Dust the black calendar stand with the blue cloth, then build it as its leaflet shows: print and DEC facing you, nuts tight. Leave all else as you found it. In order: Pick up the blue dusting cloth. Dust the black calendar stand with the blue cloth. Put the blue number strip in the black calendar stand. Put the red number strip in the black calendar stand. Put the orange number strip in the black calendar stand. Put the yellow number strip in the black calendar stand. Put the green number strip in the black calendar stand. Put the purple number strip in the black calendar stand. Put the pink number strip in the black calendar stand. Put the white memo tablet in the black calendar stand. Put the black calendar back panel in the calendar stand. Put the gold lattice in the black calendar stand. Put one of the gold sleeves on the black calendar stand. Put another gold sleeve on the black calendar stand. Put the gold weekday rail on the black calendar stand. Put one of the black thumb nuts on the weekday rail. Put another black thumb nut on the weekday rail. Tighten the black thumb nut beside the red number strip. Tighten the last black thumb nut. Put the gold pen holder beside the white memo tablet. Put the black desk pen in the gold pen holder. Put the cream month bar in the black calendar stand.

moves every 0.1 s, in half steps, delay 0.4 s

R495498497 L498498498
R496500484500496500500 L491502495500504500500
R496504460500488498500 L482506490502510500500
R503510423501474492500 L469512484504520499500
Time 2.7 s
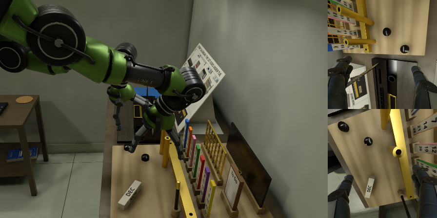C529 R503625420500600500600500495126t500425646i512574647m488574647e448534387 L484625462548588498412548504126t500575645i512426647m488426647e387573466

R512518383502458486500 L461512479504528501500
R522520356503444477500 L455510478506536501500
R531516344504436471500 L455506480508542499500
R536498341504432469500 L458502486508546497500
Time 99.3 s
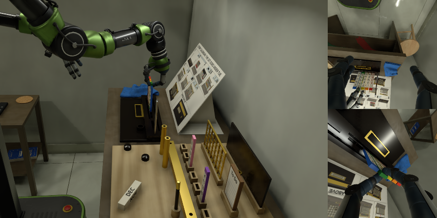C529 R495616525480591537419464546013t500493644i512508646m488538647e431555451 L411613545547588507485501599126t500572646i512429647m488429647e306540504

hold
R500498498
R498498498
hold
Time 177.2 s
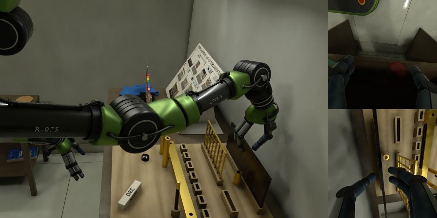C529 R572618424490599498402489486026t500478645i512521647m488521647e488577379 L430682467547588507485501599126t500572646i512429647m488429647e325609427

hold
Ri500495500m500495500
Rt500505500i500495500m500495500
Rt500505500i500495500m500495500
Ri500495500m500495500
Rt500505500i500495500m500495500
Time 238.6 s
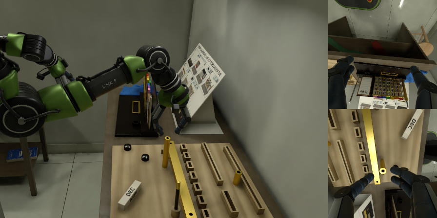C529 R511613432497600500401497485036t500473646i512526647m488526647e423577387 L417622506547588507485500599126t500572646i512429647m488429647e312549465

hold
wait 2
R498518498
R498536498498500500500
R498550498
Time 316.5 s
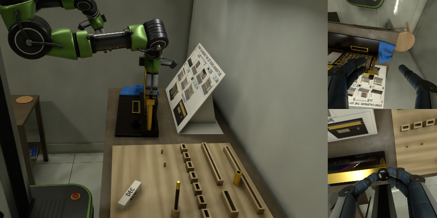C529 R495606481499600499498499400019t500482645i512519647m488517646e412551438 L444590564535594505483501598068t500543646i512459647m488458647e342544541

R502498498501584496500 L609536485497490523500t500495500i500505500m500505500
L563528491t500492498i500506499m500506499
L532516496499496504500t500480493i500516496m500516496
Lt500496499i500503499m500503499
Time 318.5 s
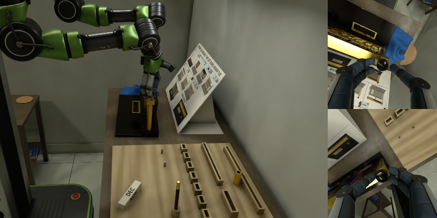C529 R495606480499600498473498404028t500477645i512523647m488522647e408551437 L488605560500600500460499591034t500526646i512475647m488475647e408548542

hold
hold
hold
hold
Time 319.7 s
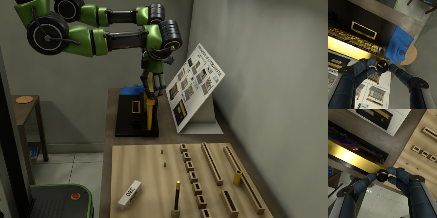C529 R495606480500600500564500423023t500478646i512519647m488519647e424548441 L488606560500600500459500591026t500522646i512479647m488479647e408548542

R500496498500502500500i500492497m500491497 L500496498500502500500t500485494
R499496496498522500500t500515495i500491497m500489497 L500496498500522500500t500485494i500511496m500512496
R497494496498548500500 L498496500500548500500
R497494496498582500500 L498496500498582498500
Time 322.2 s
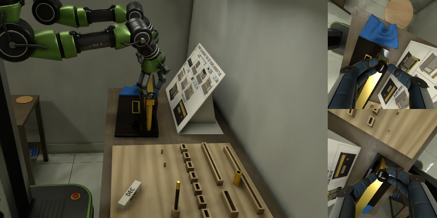C529 R495606480499600500430499429021t500479645i512517646m488518646e402552435 L488606560499600500587500549021t500520645i512483646m488481647e386552542

R500498500502354502500 L500498500502354500500t500499500
R500498500502360502500 L498498498502360502500m500500499
R498498500502398502500 L498498500502398502500
R498498500500440502500 L498496500502440502500
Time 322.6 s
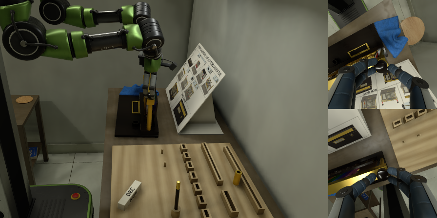C529 R495605480499600498494498400025t500478645i512520646m488520646e410551437 L487606560500600499533501594025t500521645i512481646m488479647e394551542

L496498499500474502500
L496498499i500501499
Rt500500499
hold
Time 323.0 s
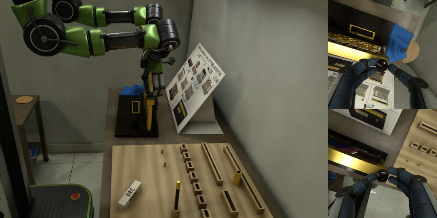C529 R495606480500600500559500419025t500477645i512520646m488520646e422548440 L488606560501600500466500594024t500521645i512480646m488480646e406549542

Li500502499
hold
hold
R498498498t500500501 Lt500499499i500502500
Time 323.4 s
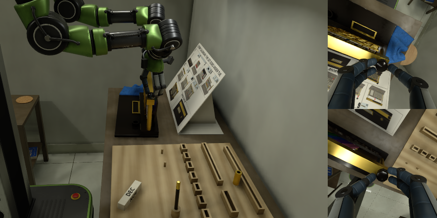C529 R495605480500600499564499423025t500477645i512520646m488520646e424548441 L487606560500600500459500591024t500521645i512480646m488479646e408548542

Rt500501501
hold
Rt500501500
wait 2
Ri500501500 Lt500503502i500499501m500504501
Rt500504499i500498500m500496499 Li500498501
Rt500510497i500493498m500492498 Lt500503501
Rt500516494i500488496m500488496 Lt500495499i500504499m500502499
Rm500489496 Lt500488496i500510497m500507497
Rt500515494i500491497m500489496 Lt500483494i500513496m500511495
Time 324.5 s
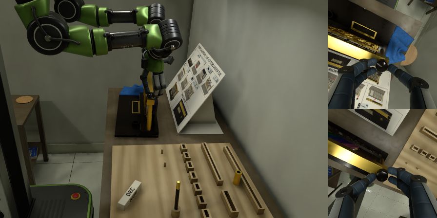C529 R495605480500600499564499423025t500477645i512520646m488520646e424547441 L488606560500600500459500591024t500521644i512480646m488480646e408548542

Rm500489496 Lt500489496i500510497m500509497
Rt500514495 Lt500491497
R500498498502514500500 L498496498500514500500
R497500496502540500500 L495496497500540500500
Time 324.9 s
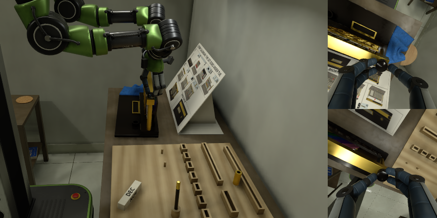C529 R495605480500600499564499423018t500480644i512516645m488517646e424547441 L488606560500600500459500591021t500519645i512480646m488482647e408548542

R497500496502572500500 L495496497500572500500
R497500496502602500500 L495496497500602500500
R497500496502620500500 L495496497500620500500t500489496i500511497m500509497
R497500496502630498500 L495496497502630500500t500487495i500512496m500511496
R498500498502634498500 L496498499502634498500t500485495i500513496
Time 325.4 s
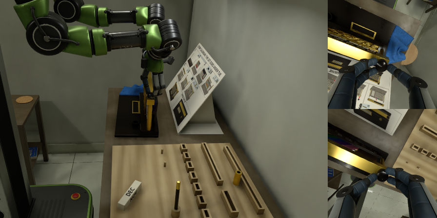C529 R495605480499600500559500419018t500480644i512515645m488517646e423548441 L488606560500600500465500594020t500518644i512481646m488483646e407548542

R498500498502636498500 L498498498502636498500m500511496
R498500498502630498500 L498498500500628498500
R498500498502616498500 L496498501500616498500
R498500500502588498500 L496498501499588496500
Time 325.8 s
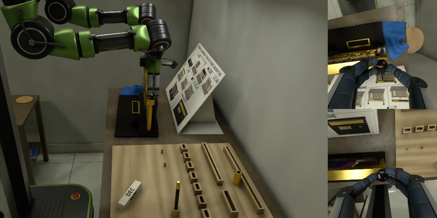C529 R495605480499600500505500400018t500480644i512515645m488517646e413550438 L487606560499600499522501598019t500519644i512482646m488483646e397551542

R498500500502554498500 L496498501501554496500
hold
hold
hold
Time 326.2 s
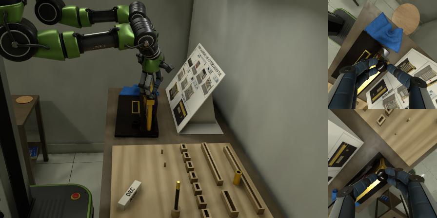C529 R495605480499600500440499420018t500481644i512515645m488516645e404552435 L487606560498600500580501560019t500518644i512482646m488484646e388552542

hold
hold
Rt500507498i500496499m500494498 Lt500493497i500506498m500506498
R498500498500492500500t500500499i500499500m500499500 L496498501498492500500t500499500i500501500m500501500
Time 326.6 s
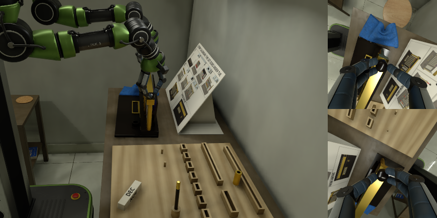C529 R495605480500600500423500436018t500481644i512515645m488517645e402552435 L487606559500600500592500540019t500518645i512482646m488484646e385552542

R498500500500456500500t500498500i500501500m500501500 L498498502498456502500t500502500i500498500m500498500
R498500500500414500500i500502500m500501500 L498498502498414502500t500502500i500497500m500497500
R498500500500380500500m500501500 L498500502500380502500t500502500
R500500500500364500500 L500500500502364500500i500498500
R500500500502356500500 L500498500504356499500m500499500
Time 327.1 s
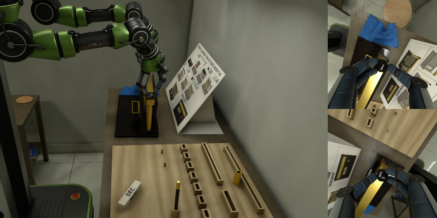C529 R495605480500600500424500435020t500479644i512515645m488517646e402552435 L487606559500600500591500542021t500520645i512482647m488483646e385552542

R500498500502354500500t500502500 L500496498504354499500
R500498500502354502500 L500496498502354500500i500499500m500498500
R500496500502360502500 L500496498502362500500
R498496500502398502500t500503499 L498498500502398502500
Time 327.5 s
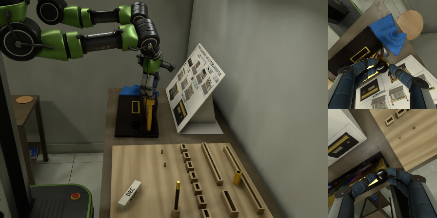C529 R495606480499600499475499403023t500477644i512517645m488518646e407551436 L487606560499600499551501586026t500522645i512479647m488480646e391552542

R498496500502440502500
hold
Rt500503499 L496496499500492500500t500501500
hold
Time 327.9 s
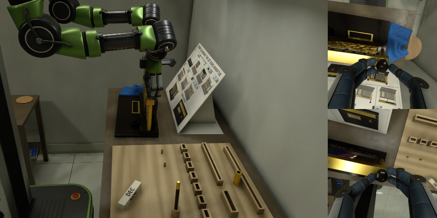C529 R495606480500600499550499413023t500477645i512517645m488518646e419549439 L487606560501600499476501597027t500522645i512478647m488478646e403549542

Ri500499500 L498498498
hold
Rt500498502i500503502m500498501 Lt500497500i500504500m500504500
Rt500503500i500499501m500497500 Lt500496500i500505500m500505500
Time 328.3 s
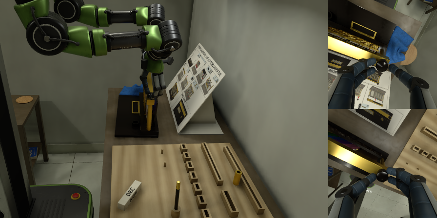C529 R495606480500600500564501423022t500478644i512518645m488518646e423548441 L487606560500600500460500592028t500523645i512478647m488478647e407548542

Rt500509497i500494498m500493497 Li500505500
Rt500510496i500492497m500493497 Lt500499500i500502500m500501500
Rt500505499i500498499m500497499 Lt500492497i500506498m500505498
Rt500507498i500496499m500494499 Lt500486494i500511495m500509496
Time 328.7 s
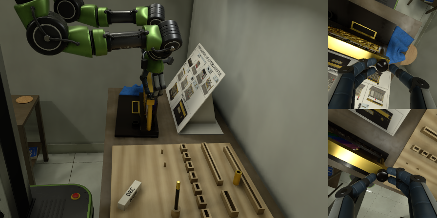C529 R495606480500600500564501423024t500477645i512519646m488518646e424548441 L487606560500600500460500592026t500522645i512480647m488480647e408548542

R498498498500504500500t500509498i500494499m500493498 L498498498500504500500t500484494i500512495m500511496
R497498496500528500500t500510497m500492498 L497498496500526500500i500513495m500511496
R497498496498556500500t500510497 L495498497498556502500t500488496i500511497m500508498
R497498496498588500500i500494498m500492497 L495500497498588500500t500490497i500509497m500506498
R497498496500610500500t500512496i500493497m500491497 L495498497500612500500t500489496i500510497m500507498
R497498496500626500500t500514495i500491497m500489496 L495498497500626500500t500487495i500512496m500509497
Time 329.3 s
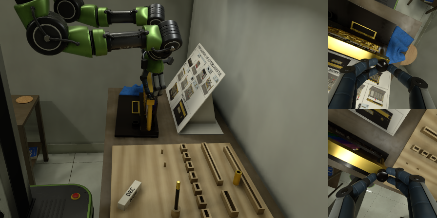C529 R495606480499600500564500423020t500479644i512516645m488516646e424548441 L487606560500600500460500592019t500519644i512482646m488484645e407548542

R498498498502632498500t500516495i500490497m500488496 L495498497502632500500t500485494i500513495m500510496
R498498498502636498500 L496498499502634498500
R498498498502634498500i500491497 L498500500502632498500
R498498498502622498500t500515494 L496500501502622498500
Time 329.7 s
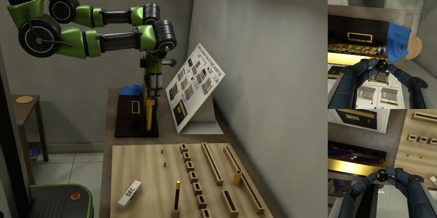C529 R495606480499600499531499405019t500479644i512515646m488516646e418549439 L487606560499600499497501600019t500519644i512482646m488484646e401550542

R498500498502604498500 L496500501502604498500
R498500498501570496500 L496498501499572496500
hold
R498498498500516498500
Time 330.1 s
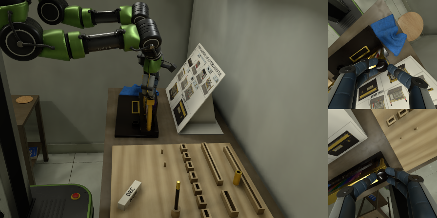C529 R495606480498600499453499412018t500480645i512515646m488516646e405552436 L487606559498600500569501572019t500519644i512482646m488484646e388552542

hold
hold
hold
Rt500511496i500493497m500491496 Lt500489497i500510497m500508498
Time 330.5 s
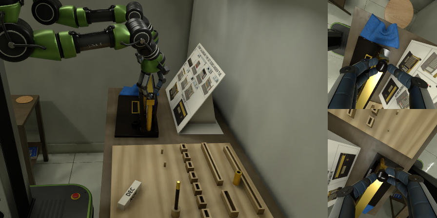C529 R495606480499600501424500435018t500480644i512515646m488516646e402552435 L487606559500600500591500542019t500519644i512482646m488484646e385552542

R498500498500492500500t500504499i500497499m500497499 L496500501500492500500t500496499i500503499m500503499
R498498500500456500500t500499500i500501500m500501500 L498500500500456502500t500501500i500499500m500499500
R500498500498414500500t500498500i500502500m500502500 L498498502500414502500t500502500i500498500m500498500
R500498500500380500500t500498500i500503500m500503500 L498500502500380502500i500498500
R500500500500364500500i500502500m500502500 L500498500502362500500
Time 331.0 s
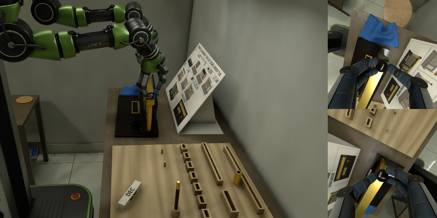C529 R495606480499600500423500437018t500480644i512515646m488516646e402552435 L487606559500600500592500540019t500519644i512482646m488484646e385552542

R498498500502356500500 L500498500502356500500
R498498500502354500500 L500496500504354499500
R498496500502354502500 L500496500504354499500t500499499
R500498500502360502500 L500498498502360502500
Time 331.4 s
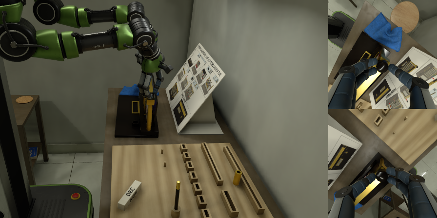C529 R495606479499600499449498414023t500477645i512517646m488518646e405552436 L487606559499600499573502568024t500522645i512481646m488482646e388552542

R500498500502398502500t500501499 L498498498502398502500
R498498500502440502500 L498498498500440502500
R496498499500476502500
R496496499 L496496499
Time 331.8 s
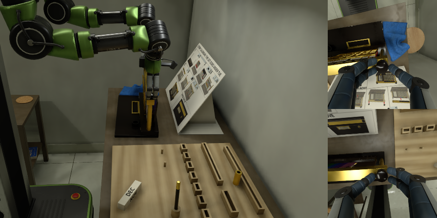C529 R495606479500600499533499406025t500476645i512518646m488519646e419549439 L487606559500600499494501600024t500522644i512480646m488481646e403549542

hold
hold
Rt500501501i500498500m500497500 Lt500503501i500503500m500502500
Lt500497500i500504499m500503499
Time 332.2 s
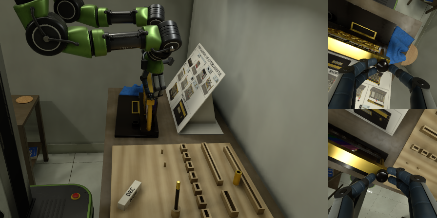C529 R495606480500600500564500423025t500477644i512518646m488519646e423548441 L487606559500600500460500592024t500522644i512480646m488481646e407548542

Rt500497501i500501500m500501500 Lt500491498i500509498m500508498
Rt500503499i500497499m500497499 Lt500484495i500512496m500512496
Rt500510497i500492498m500492497 Lt500486495
Rt500517494i500487496m500487495 Lt500485495i500512496m500511497
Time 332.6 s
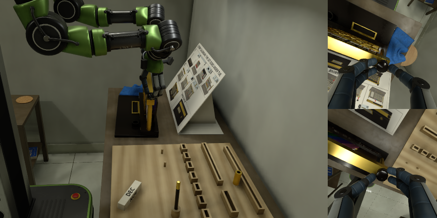C529 R495606479500600500564500423024t500477644i512518646m488519646e423548441 L487606559500600499459500591024t500522644i512480646m488482646e408548542

R498500498500504500500 L498498498502504500500
R498498498500526500500m500489496 L498498498502526500500m500511496
R497498496500554500500i500489496 L496496499502556498500
R497498496500588500500 L496496499500588498500
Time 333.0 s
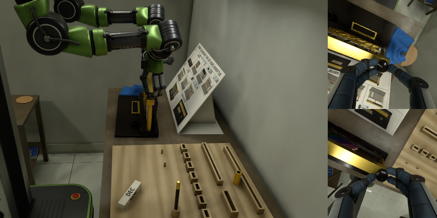C529 R495606480500600500564500423021t500478644i512516646m488516646e423548441 L487606559499600499459500591019t500520644i512483646m488484645e408548542

R497498496500612498500 L496496499500612498500
R498498498500626498500 L496496499500626500500
R498498498502632498500 L496498499502632500500
R498498498502636498500 L496498501502634498500
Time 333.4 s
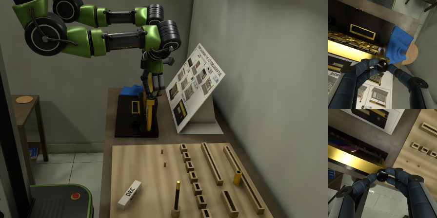C529 R495606480499600499555500417018t500479644i512515646m488515645e422548440 L487606559499600500469500595019t500520644i512483646m488485646e406549542

R500498498502634498500 L498498500502632498500
R498498498502622498500 L496498501502622498500
R498498498502604498500 L496498501501604496500
R500498498501570496500 L496498501499570496500
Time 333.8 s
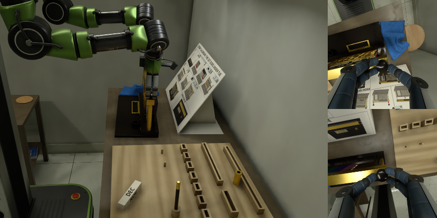C529 R495606480499600499496499400018t500479644i512515646m488515645e412551437 L487606559499600499531501595019t500520644i512484646m488484646e395551542

R500498498501540496500
L498498500500516498500
hold
hold
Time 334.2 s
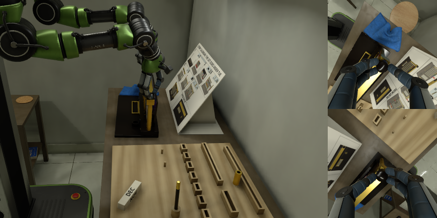C529 R495606479498600500434499425018t500479644i512515646m488515645e403552435 L487606559499600500584501555019t500520644i512484646m488485646e386552542

hold
Rt500511497i500492497m500492497 Lt500489496i500508497m500509497
R500498498500492500500t500504499i500497499m500497499 L496498501500492500500t500496499i500503499m500503499
R500498498498454500500t500499500i500501500m500501500 L498498500500456502500t500501500i500499500m500499500
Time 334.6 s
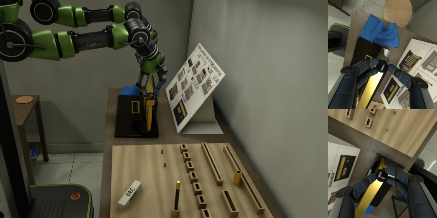C529 R495606480500600501422500437018t500479644i512515646m488515646e401552435 L487606559500600500592500540019t500520644i512484646m488484646e384552542

R500498500498412502500t500498500i500502500m500502500 L498496500498414502500t500502500i500498500m500498500
R500498498498378500500 L498498500500380500500t500502500i500498500m500498500
R500498498500362500500 L500498500500362500500
R498498500502356500500 L500498500502356500500i500499500
R498498500502354502500 L500496500502354500500
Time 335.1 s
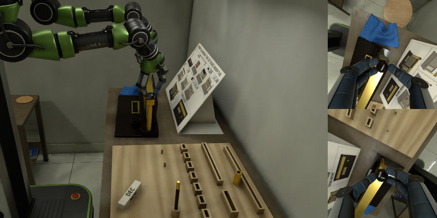C529 R495606479500600500425500433020t500478644i512516646m488516646e402552435 L487606559500600500590500544021t500521644i512483646m488483646e385552542

R498498500502352502500t500502499 L500496498504354499500t500499500
R498498500502360502500 L500496498502360502500t500498500i500499500m500499500
R498496500502398502500 L498496498502398502500
R498496500502440502500 L498496500502440502500
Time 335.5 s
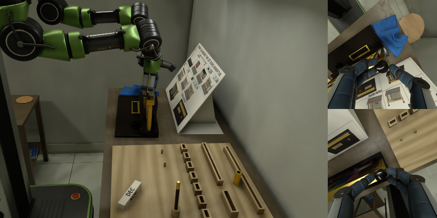C529 R495606479500600498484498401024t500476644i512517646m488517646e409551437 L486606559500600499542501591025t500523645i512481646m488481646e393551542

Rt500502500 Lt500498500
R498498498500492502500
Lt500498499
hold
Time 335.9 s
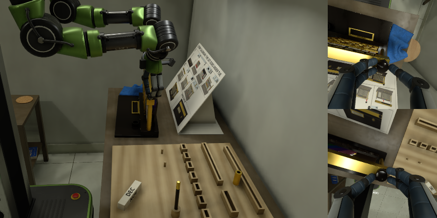C529 R495606479501600499555499417023t500476644i512517646m488517646e421548440 L487606559501600500470500595025t500522645i512481646m488481646e405549542

hold
Rt500498501i500502501m500499501 Lt500502501i500503500m500503500
Rt500503500i500497500m500497500 Lt500497499i500503499m500504499
Rt500510498i500492498m500492498 Lt500490497i500508497m500509497
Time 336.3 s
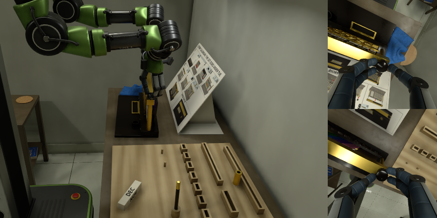C529 R495606479500600500564500423023t500477644i512518646m488517646e423548441 L486606559500600501459499591024t500521645i512480646m488480646e407548542

Rt500516495i500488496m500489496 Lt500484494i500511496m500512496
R498498498500504500500 L498500498498504500500
R498498498500526498500t500516495i500488496m500489496 L498500498498526500500i500510497
R500498498500556498500 L498500498498556500500m500511496
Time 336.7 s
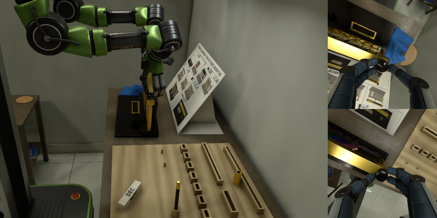C529 R495606479499600500564500423022t500477645i512517646m488516646e424548441 L487606559500600501459499591022t500521644i512482646m488482646e407548542

R500498498500588498500 L498500498498588500500
R500498500500612500500 L498500498498612500500
R500498500500626500500 L498500498500626500500
R500498500500632500500 L498500498500632498500
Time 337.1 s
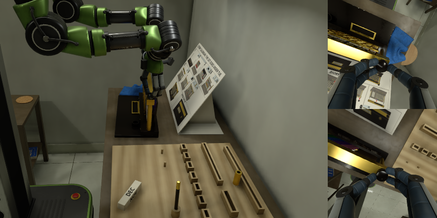C529 R495606479500600500556500417018t500479644i512515646m488514646e422548440 L487606559500600500469500595019t500519644i512483645m488483646e405549542

R500498500502634498500 L498500498502634498500
R500498500502632498500 L498500498502634498500
R500498498501622496500 L498500498502622498500
R500498498501604496500 L498502498502604498500
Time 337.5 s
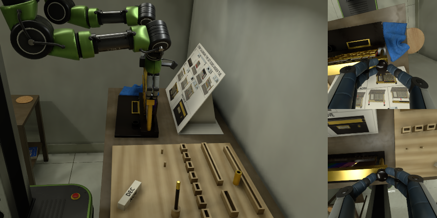C529 R495606479499600499505499400018t500479645i512515646m488514646e415550438 L487606559499600499522502597019t500519644i512483645m488483646e398550542

R500498498501570496500 L498502498499570496500
R500498498502538498500 L496502499500540498500
hold
hold
